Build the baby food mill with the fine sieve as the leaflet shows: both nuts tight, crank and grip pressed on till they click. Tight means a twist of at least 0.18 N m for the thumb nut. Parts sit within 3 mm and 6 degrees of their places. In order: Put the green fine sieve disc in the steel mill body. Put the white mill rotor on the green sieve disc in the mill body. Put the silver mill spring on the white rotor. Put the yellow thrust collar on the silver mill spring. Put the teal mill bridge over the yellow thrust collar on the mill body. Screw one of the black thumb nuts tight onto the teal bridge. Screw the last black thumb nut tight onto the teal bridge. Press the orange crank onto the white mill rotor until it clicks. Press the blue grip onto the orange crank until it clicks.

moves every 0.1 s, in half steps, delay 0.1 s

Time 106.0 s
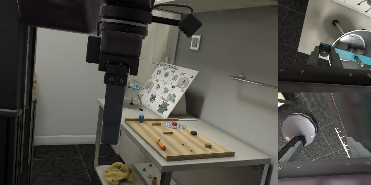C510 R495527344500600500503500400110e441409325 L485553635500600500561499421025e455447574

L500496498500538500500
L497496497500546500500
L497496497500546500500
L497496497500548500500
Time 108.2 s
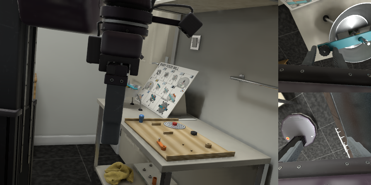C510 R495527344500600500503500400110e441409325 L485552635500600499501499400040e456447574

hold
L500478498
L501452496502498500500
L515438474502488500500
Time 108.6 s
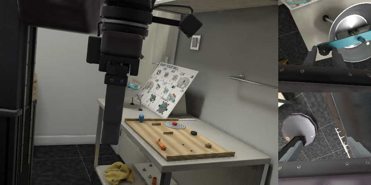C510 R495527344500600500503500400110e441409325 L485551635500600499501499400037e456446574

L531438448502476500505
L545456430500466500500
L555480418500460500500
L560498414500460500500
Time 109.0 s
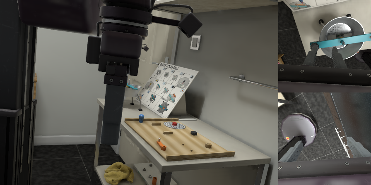C510 R495527343500600500503500400110e441409325 L492539626500600500518500402037e452432572

L561508416498458500500
L559518417498458500500
L559526417500460500500
L559528417500460500500
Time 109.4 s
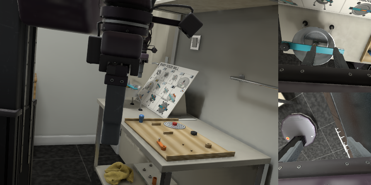C510 R495527344500600500503500400110e441409325 L506541608500600500548500412042e451434573

L559528417500458500500
L557528417500458500500
L557530419500460498500
L559530419500460498500
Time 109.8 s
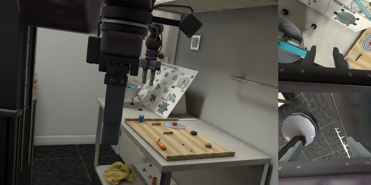C510 R495527344500600500503500400110e441409325 L520548589499600500573501431042e455447574

L557530417500460500500
L557530417500460500500
L557530419500460500500e554568477
L559528419500460500500e564548475
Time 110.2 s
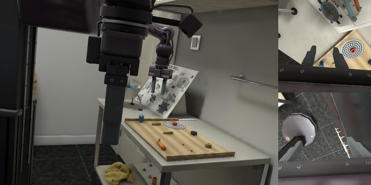C510 R495527344500600500503500400110e441409325 L533555572500600500590500457042e464465572

L559528417500460500500e567536472
L559530417500458500500e571526469
L557530419502458500500e574520465
L557528419502460500500e570526457
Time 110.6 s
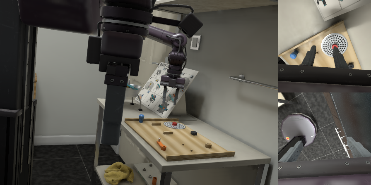C510 R495527343500600500503500400110e441409325 L547562554499600500599500487042e478473566

L557528419500460498500
L556528421500460498500
L554528422500462500500
L548526432500466500500
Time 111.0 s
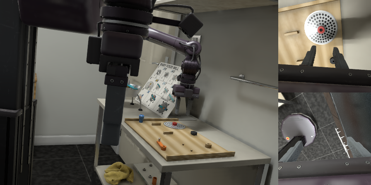C510 R495527343500600500503500400110e441409325 L561568536500600500598500518042e493480556

L540522444500472500500
L529514458500478498500
L520508471500484498500
L509504486
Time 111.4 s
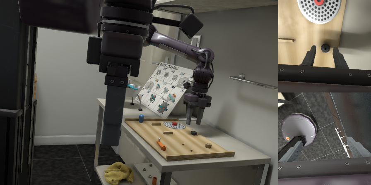C510 R495527343500600500503500400110e441409325 L571574523500600500592500540042e503484544

L501502496
hold
hold
hold
hold
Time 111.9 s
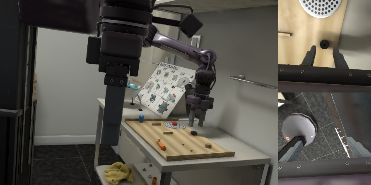C510 R495527343500600500503500400110e440409325 L572574521500600500590500543042e505485542

hold
L497498503
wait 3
L498518500
L497536503
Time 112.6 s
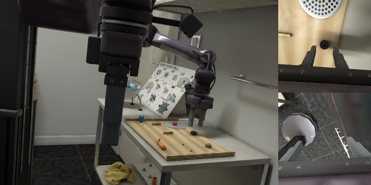C510 R495527343500600500503500400110e441409325 L572574521500600500590500543042e504485542

L496540501
L498532500
L498518500
hold
